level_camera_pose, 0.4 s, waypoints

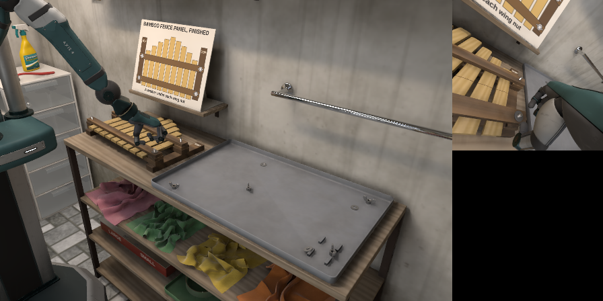R -259 553 1113, 1 100 0, 95 -1 32, 20, tips 17 22 106, 17 72 107, 6 43 74. Base. Camera 650, 0 46 89, 100 0 0
R435638528501600500595499532020t500500500i500500500m500500500 B500500500

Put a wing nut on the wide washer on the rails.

R433634528500600500595500532020t500500499
